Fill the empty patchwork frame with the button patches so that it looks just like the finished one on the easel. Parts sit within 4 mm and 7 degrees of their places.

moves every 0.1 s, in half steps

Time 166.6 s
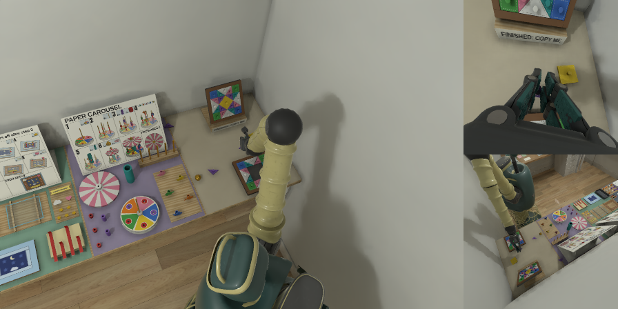C559 R556892507489579561598500518011e565737421

R504492485500474500500e492496488
R503492483500472500500e495496489
R503494479500468500500e498496492
R505494473500464500500e504498494
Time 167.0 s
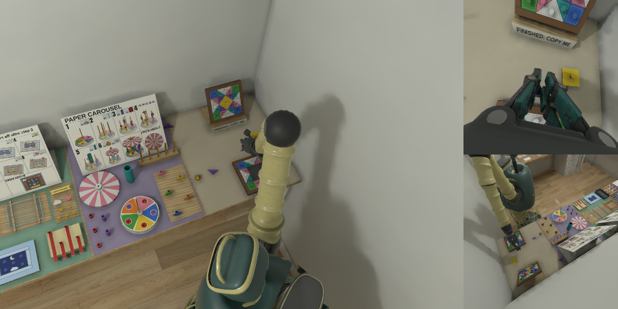C559 R557891503477579557592500538011e564736419

R506496471500462500500e505498496
R509498463500452500500e508500503
R511500453500442500500e486506513
R515502439498438501500e452514525
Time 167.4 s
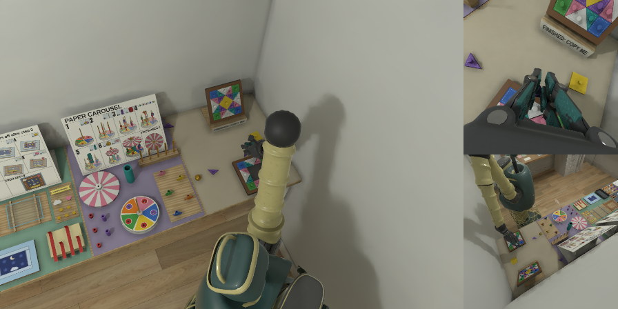C559 R559890495458578546573499568011e563737419

R517506430497438499500e429522538
R518516431499448498500e428532554
R516528441500460500500e438540565
R510532464498476501500e457540558
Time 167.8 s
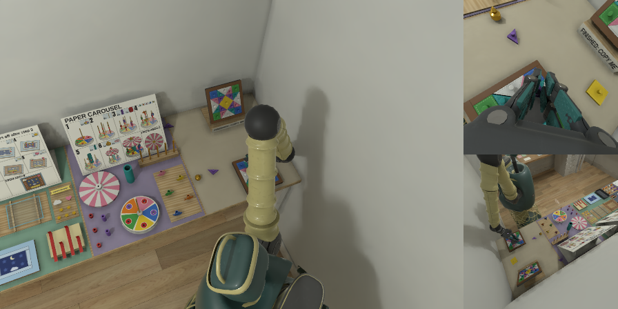C559 R562892482446579528545499589011e548743429

R505528487498490501500e472532544
R501514497e486518527
R500504500e495506509
Re498502501
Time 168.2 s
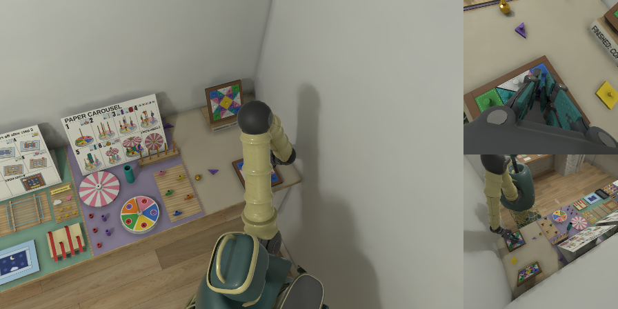C559 R563897479443579523538500592011e545747436

hold
hold
hold
R499502498
R502506499502498499500e487512515
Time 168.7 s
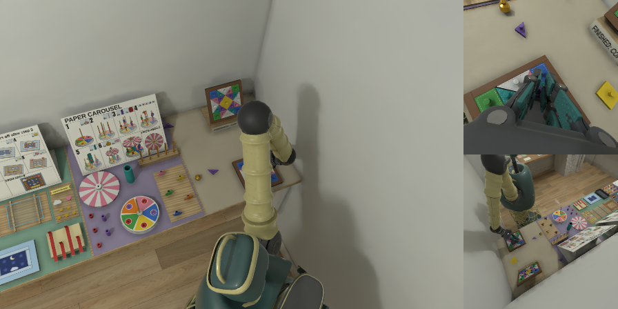C559 R563897479443579523538500593011e544747436

R502510499e475518523
R500510500500500500500e472520520
R499506498e476516516
R499504498e487510510
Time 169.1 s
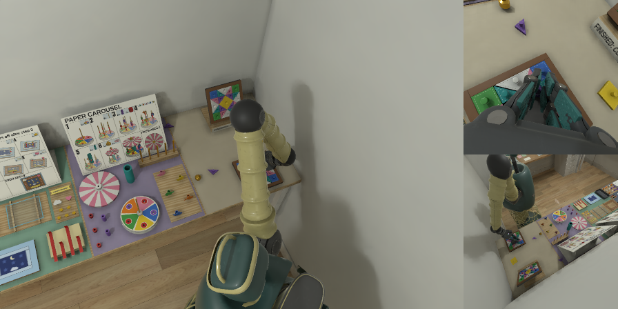C559 R563899479443579523537500593011e539751440

R498504501
R496506502
R494506501
R496504500
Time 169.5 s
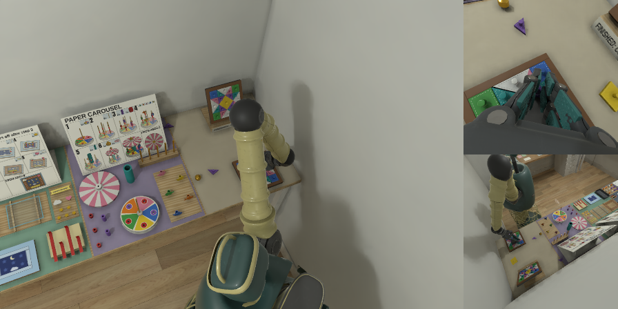C559 R563901479443579523537500593011e538752441

R498502501500500500514
R500502500500500500508
hold
R499498498
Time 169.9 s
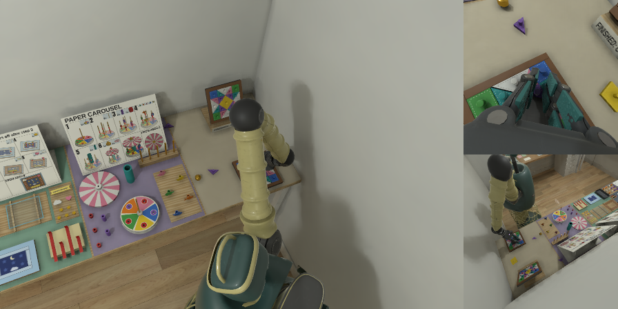C559 R563901479443579523537500593019e538752442

hold
hold
hold
R500484500
R497468499500498500506
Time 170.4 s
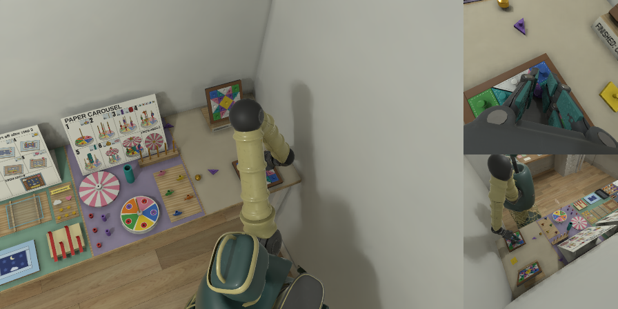C559 R563900479443579523538500593019e538751440

R479456497499492498500
R458454496498486496500
R436466495497482495500
R421480493499480494500
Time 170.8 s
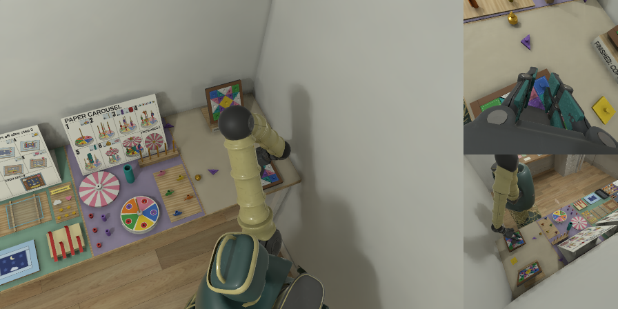C559 R554891478443581517529500596025e527748429

R414492492499478494500
R414498492499476494500
R416500491499476494500
R420500490499478494500
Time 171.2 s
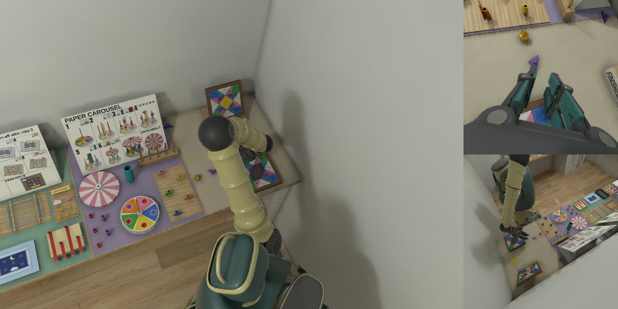C559 R535890477446584507512500599025e512749419

R421508489499478494500
R428516492500478496500
R442530494500482496500
R459538493499486498500
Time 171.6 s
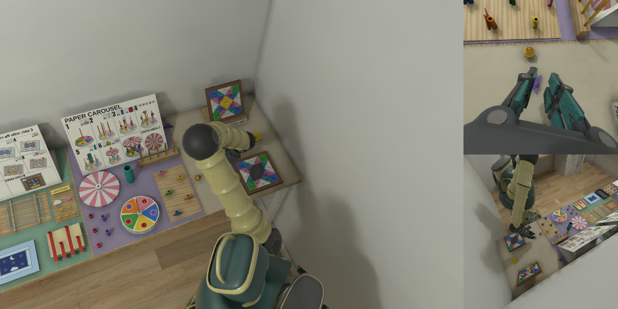C559 R520894475450587498496500600025e500753414

R477534493500492500500
R492524497
R499512498e505502511
R502502499500500500500e507498506
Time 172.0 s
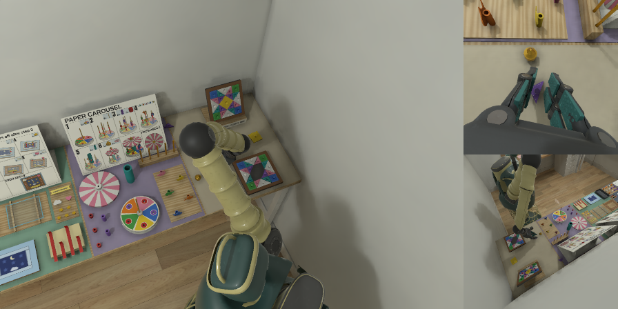C559 R517900474450587496493500600025e499756418

Re503498501
hold
R500502500
R500508500
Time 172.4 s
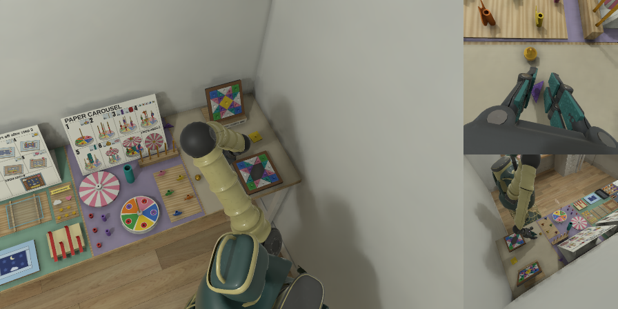C559 R517900474450587496492500600025e499756418

R498514501
R498516501
R500512500
R502506499
